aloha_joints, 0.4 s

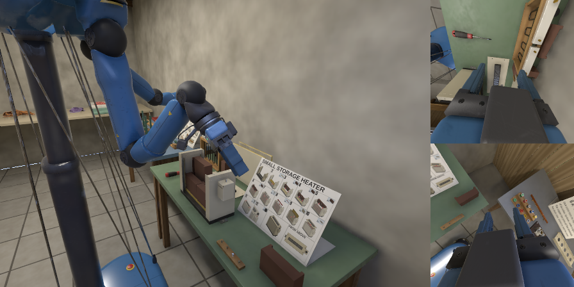R joints 63 6 132 0 -97 -43, 289 -624 467, 29 -58 -76, -41 -80 44, 47. L joints 8 42 56 0 -98 80, 666 301 327, 0 0 -100, 100 -4 0, 73. Torso joints 843. Base. Camera -27 -1028 708, 49 81 -32, 86 -52 0
[0.145, 0.740, 0.972, 0.001, -1.711, 1.390, 0.77, 1.100, 0.098, 2.301, 0.001, -1.696, -0.753, 0.50, 0.843, 0.000, 0.000, 0.000]

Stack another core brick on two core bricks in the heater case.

[0.145, 0.742, 0.971, 0.001, -1.712, 1.391, 0.74, 1.100, 0.098, 2.301, 0.002, -1.696, -0.753, 0.50, 0.843, 0.000, 0.000, 0.000]
